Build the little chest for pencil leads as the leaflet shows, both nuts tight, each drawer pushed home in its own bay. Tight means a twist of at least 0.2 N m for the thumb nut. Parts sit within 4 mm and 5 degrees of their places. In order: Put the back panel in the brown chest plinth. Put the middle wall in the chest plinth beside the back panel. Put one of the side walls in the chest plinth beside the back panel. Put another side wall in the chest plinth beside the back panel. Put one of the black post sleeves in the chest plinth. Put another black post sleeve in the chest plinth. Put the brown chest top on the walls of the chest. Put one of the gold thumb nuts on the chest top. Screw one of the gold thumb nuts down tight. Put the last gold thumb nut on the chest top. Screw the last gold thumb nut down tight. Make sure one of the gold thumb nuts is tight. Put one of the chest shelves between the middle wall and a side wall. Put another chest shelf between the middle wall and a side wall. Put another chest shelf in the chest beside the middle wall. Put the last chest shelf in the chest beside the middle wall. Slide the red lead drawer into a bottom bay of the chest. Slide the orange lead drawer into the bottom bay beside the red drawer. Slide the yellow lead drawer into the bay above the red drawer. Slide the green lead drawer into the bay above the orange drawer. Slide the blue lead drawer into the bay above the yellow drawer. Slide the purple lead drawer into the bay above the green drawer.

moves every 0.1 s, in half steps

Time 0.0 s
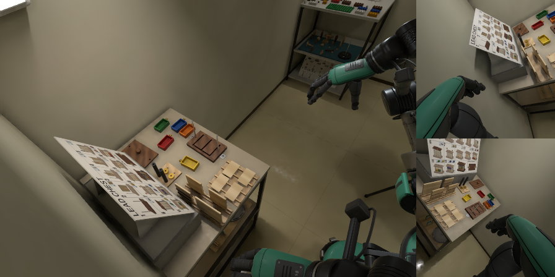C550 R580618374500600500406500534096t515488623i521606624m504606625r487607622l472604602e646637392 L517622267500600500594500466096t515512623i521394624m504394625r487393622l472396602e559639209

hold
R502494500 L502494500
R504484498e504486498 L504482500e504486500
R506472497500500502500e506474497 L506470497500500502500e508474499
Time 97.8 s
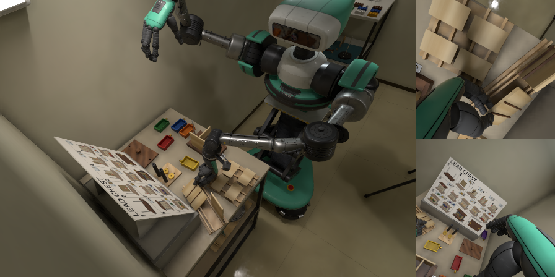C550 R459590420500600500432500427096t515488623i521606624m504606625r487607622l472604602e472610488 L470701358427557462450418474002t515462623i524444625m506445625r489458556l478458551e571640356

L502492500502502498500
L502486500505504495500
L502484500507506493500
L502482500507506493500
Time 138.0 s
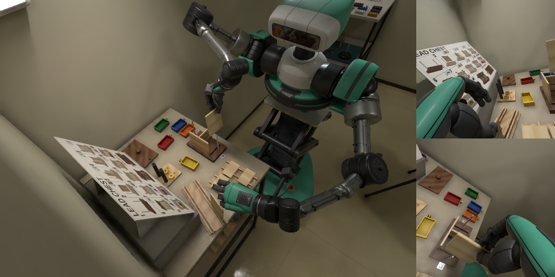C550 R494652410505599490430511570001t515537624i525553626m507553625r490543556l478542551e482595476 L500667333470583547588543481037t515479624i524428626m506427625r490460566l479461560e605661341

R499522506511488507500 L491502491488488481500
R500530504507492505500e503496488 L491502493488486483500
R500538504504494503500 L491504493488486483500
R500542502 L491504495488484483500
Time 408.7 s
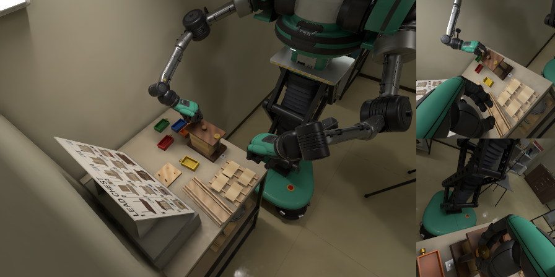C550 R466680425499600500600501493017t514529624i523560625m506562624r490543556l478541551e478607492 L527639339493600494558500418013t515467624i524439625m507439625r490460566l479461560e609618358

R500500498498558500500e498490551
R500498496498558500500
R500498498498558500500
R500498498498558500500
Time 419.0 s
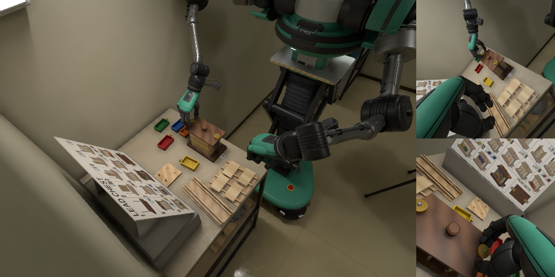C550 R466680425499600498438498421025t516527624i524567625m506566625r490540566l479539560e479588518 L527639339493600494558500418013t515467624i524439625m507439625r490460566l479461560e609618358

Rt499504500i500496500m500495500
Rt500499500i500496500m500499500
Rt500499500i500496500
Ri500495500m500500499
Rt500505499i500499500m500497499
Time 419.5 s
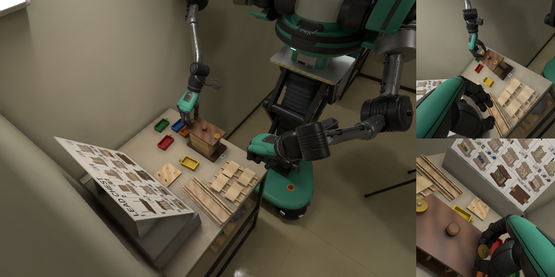C550 R466680425499600498438498422021t515527625i524562626m506564625r490540566l479539560e479588518 L527639339493600494558500418013t515467624i524439625m507439625r490460566l479461560e609618358

R500500502500506500500t501511497i499497498m500495498r500500498l500501498
R500500502500520500500t501516496i499495498m499493498r500500497l500500497
R500500500500538498500t501513497
R500500500500556498500t500509498i499495499m500494498r500500497l501500497
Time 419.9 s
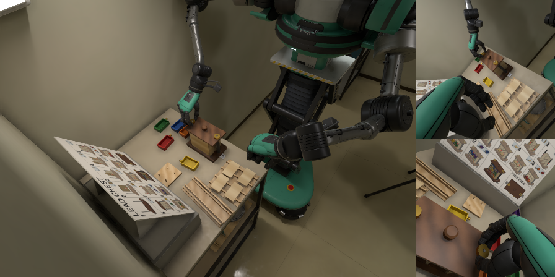C550 R466680425500600498427499432018t515530624i524562625m506563625r491540563l479539557e478589517 L527639339493600494558500418013t515467624i524439625m507439625r490460566l479461560e609618358

R498500500500566500500m500494498r500500497
R498502500502570500500t501510498l501501498
R500502500502570500500t501511497r500500497l500500498
R500502500500570500500t501512497m500494498l500500498
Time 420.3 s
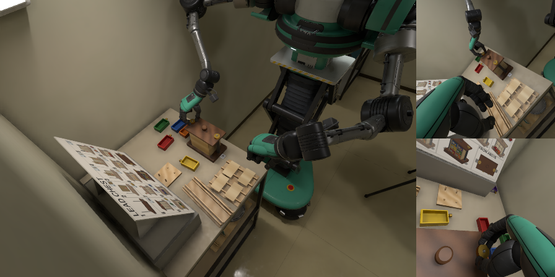C550 R466680425499600499403499477018t515529625i524562625m506563625r491540560l480540555e476593506 L527639339493600494558500418013t515467624i524439625m507439625r490460566l479461560e609618358

R500502502500570500500t502513496i499495498m500493497r499500497l500500498e495512438
R500502502502570500500t502514496i499494498r499501498l500501498
R500502502502570500500
R500500502500570498500r500501499l500501499
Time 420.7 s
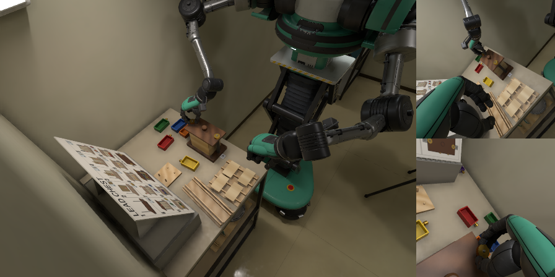C550 R465680425499600499404499529017t515530624i524562625m507563625r490540558l479540552e476596494 L527639339493600494558500418013t515467624i524439625m507439625r490460566l479461560e609617358

R500500502500570498500r500501499l500501499
R502500500500570500500
R502500500500568500500
R502500502500568498500r500502499
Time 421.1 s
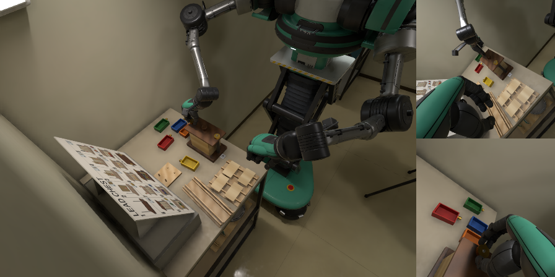C550 R465680425498600499432500574017t515530624i524562625m507563625r490541557l478541551e477601485 L527639339493600494558500418013t515467624i524439625m507439625r490460566l479461560e609617358

R502500502500570498500
R502500502500570500500
R502500502500568500500e504500469
R502500502500568498500
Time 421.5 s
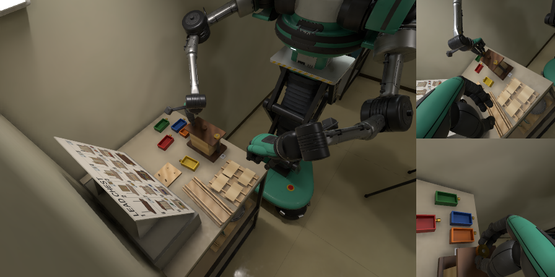C550 R465680425498600500479500598017t516530624i524562625m507563625r490543556l478541551e479603478 L527639339493600494558500418013t515467624i524439625m507439625r490460566l479461560e609618358

R502500500500570498500e503494477
R504500500498570500500
R504498500498570500500t499514496
R502500500498568498500
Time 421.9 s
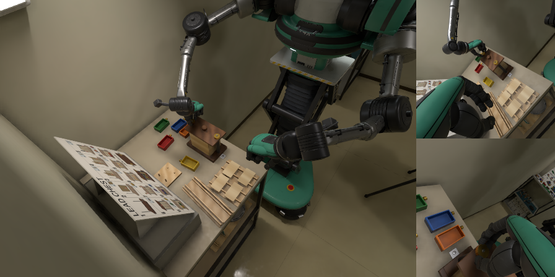C550 R465680425498600500532500595017t516530624i524562625m507563625r490543556l478541551e480604475 L527639339493600494558500418013t515467624i524439625m507439625r490460566l479461560e609618358

R502500500498568498500
R502500500498570500500
R502500498498570500500
R502500498498570500500
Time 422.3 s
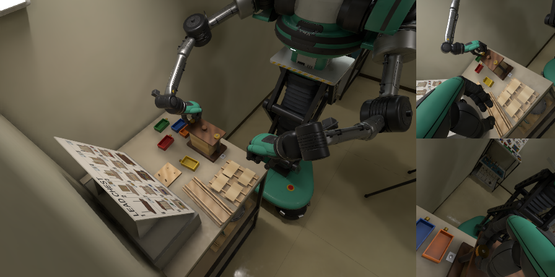C550 R465680425499600501575500566017t516529624i524562625m507563625r490543556l478541551e480606477 L527639339493600494558500418013t515467624i524439625m507439625r490460566l479461560e609618358

R502500498498570500500
R502500498498568500500
R504500498496568500500
R504500498496570500500
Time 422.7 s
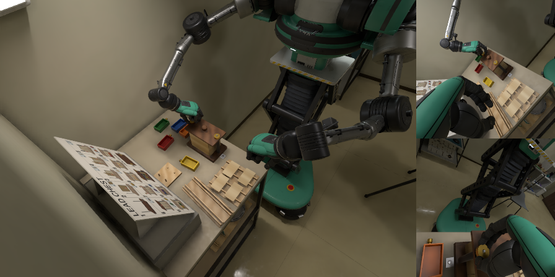C550 R465680425499600501598500519017t515529624i524561625m507562625r490543556l478541551e479607485 L527639339493600494558500418013t515467624i524439625m507439625r490460566l479461560e609618358

R502498498498570500500i499496499
R502498498498570500500
R502500498496570500500
R502500498496570500500
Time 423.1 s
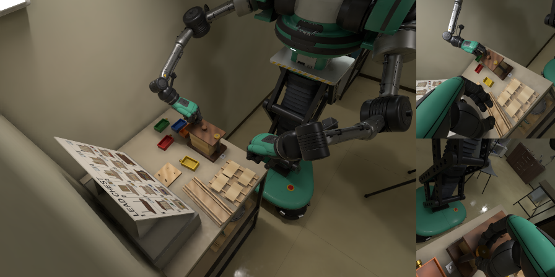C550 R465681425500600500594500467017t515529624i523561625m507562625r490543556l478541551e479607499 L527639339493600494558500418013t515467624i524439625m507439625r490460566l479461560e609618358

R502498498498568500500
R502498498498566500500
R502500498498558500500
R502498498498546500500
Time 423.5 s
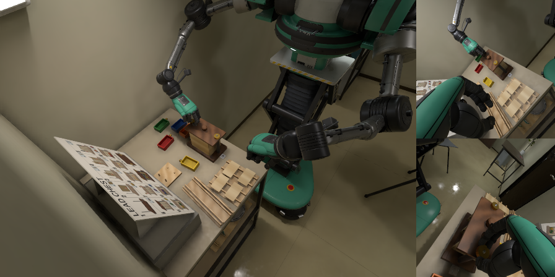C550 R466680425500600500568500426017t514529624i523561625m507562625r490543556l478541551e480604512 L527639339493600494558500418013t515467624i524439625m507439625r490460566l479461560e609618358

R502498498498530500500
hold
hold
Rt501512497i500498499m499495498
Rt500505499i500499500m500498499
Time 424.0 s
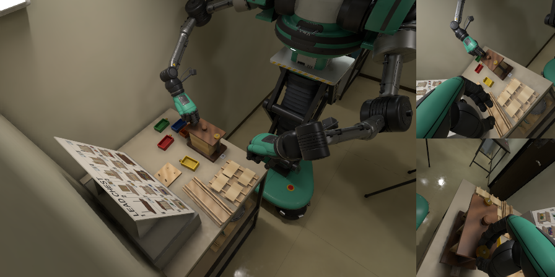C550 R466680425500600499557499418018t514528625i524561625m506563625r490543556l478541551e480603515 L527639339493600494558500418013t515467624i524439625m507439625r490460566l479461560e609618358

Rt500499500i500501500m500501500
Rt500499500
Rt500499500i500502500m500502500
Rt500499500i500503500m500503500
Rt500496499i500507500m500506500r500500501l500500501
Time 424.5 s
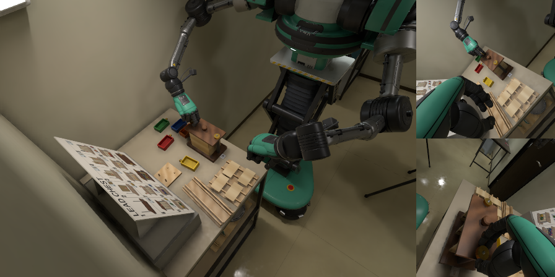C550 R466680425500600499557499418023t514525625i524563625m506565625r490543556l478541551e480603515 L527639339493600494558500418013t515467624i524439625m507439625r490460566l479461560e609618358

Rt501494499i500509500m500507500r500500503l500500503
Rr500499504l500499503
Rt501498500r500498507l501498505
Rl501498504
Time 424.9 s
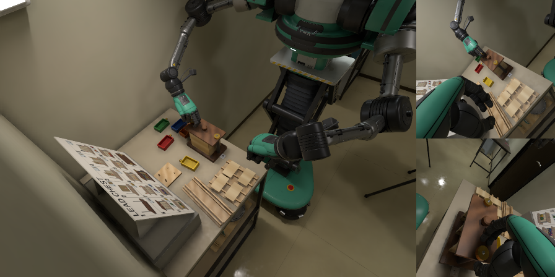C550 R466680425500600499557499418036t515520624i524571625m506571625r490542561l478540555e480603515 L527639339493600494558500418013t515467624i524439625m507439625r490460566l479461560e609618358

Rr499500503l500500503
Rt500501500r500500502l500500502
R500500500500486500500r500500502l500500502
R500500500500468500500
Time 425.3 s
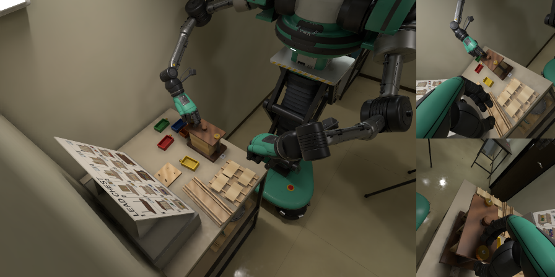C550 R466680425500600499561499421035t515521624i524572625m506572625r490541565l479539558e480604514 L527639339493600494558500418013t515467624i524439625m507439625r490460566l479461560e609618358

R500500500502448502500r500499501
R500500500502430502500
R500498498502422500500
R500498498502422500500
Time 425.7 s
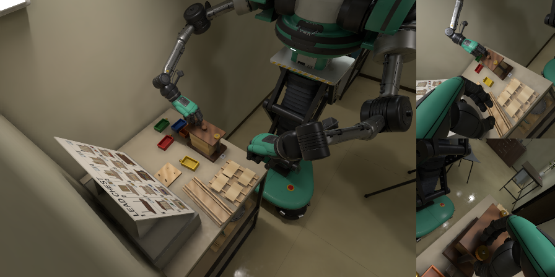C550 R466680425500600499591500458035t515521624i524572625m506572625r490540566l479539559e479607502 L527639339493600494558499418013t515467624i524439625m507439625r490460566l479461560e609618358

R500500498500422502500
R500500500500420502500
R500500500502420502500
R500498500504422502500
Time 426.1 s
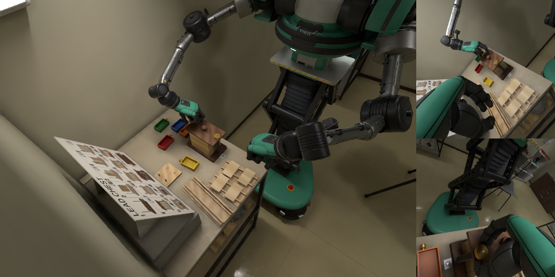C550 R466680425499600499599501515035t515521624i524572625m506572625r490540566l479539559e479608487 L527639339493600494558499418013t515467624i524439625m507439625r490460566l479461560e609618358

R500498500502422502500
R498500500502420502500
R498500500502420502500
R500498500502422502500
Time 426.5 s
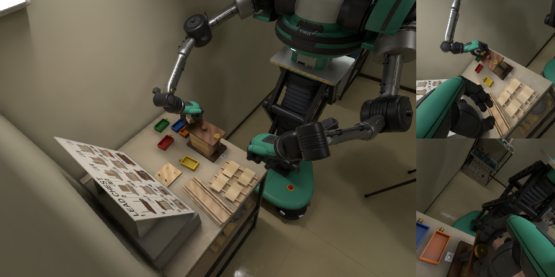C550 R466680425500600499573501568035t515521624i524572625m506572625r490540566l479539559e480607477 L527639339493600494558500418013t515467624i524439625m507439625r490460566l479461560e609618358

R502498502502422502500
R502500502502422502500e497482490
R500500500500422502500
R500498500500422502500
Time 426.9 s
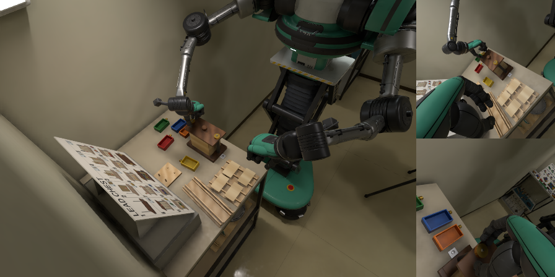C550 R466680425499600499522501597035t515521624i524572625m506572625r490540566l479539559e480603475 L527639339493600494558500418013t515467624i524439625m507439625r490460566l479461560e609618358

R500498502502422502500
R498500502502422502500
R500502502502422500500
R500500500500422500500
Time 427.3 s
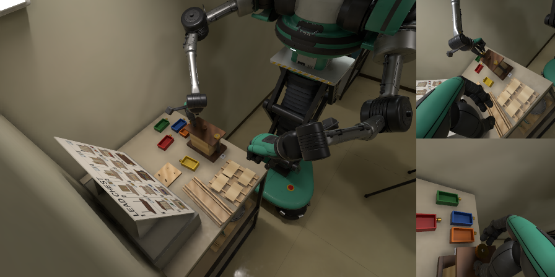C550 R466680425499600499464500593035t515521624i524572625m506572625r490540566l479539559e478600479 L527639339493600494558500418013t515467624i524439625m507439625r490460566l479461560e609618358

R500500500500422500500
R500498500500424502500
R502498502500424502500
R502500502500422500500
